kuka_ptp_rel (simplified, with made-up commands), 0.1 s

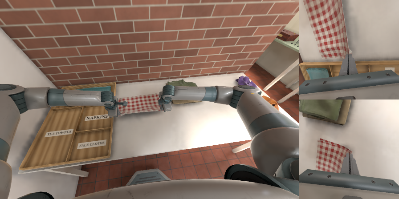R joints 63 36 -90 107 50 -76 157, 591 -157 890, 25 1 -97, -96 -14 -25, 2. L joints 77 36 -111 108 54 -65 -4, 584 173 890, 25 0 -97, -97 -2 -25, 2. Torso joints 861. Base. Head -7 51. Camera 133 -9 1581, 63 -7 -78, -11 -99 0

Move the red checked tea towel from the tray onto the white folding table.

R: PTP_REL {A1 -1.80, A2 0.58, A3 -0.40, A4 1.64, A5 -2.52, A6 -0.08, A7 0.89}
R: GRIP(0.0)
L: PTP_REL {A1 -1.75, A2 0.25, A3 -0.51, A4 1.75, A5 -3.26, A6 -0.83, A7 2.42}
L: GRIP(1.2)
